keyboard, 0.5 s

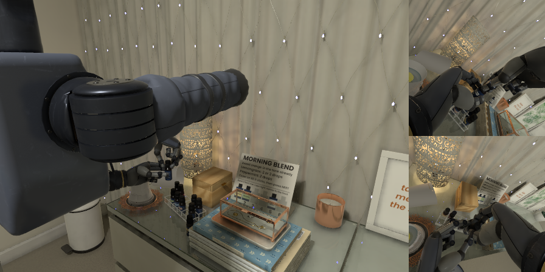R -127 342 808, -2 100 0, 91 2 42, 12, tips 21 33 124, 24 61 125, 5 57 124, -10 42 56, -22 42 51. L -134 372 811, 99 7 -15, -15 1 -99, 18, tips 15 -29 124, 23 -63 125, 7 -62 125, -10 -43 56, -22 -42 51. Base. Camera 545, 0 28 96, 100 1 0

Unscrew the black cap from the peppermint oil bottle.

R> a1 f1 s1 q2 x11 thumb -2 3 -1 ring 0 1 0 L> x15
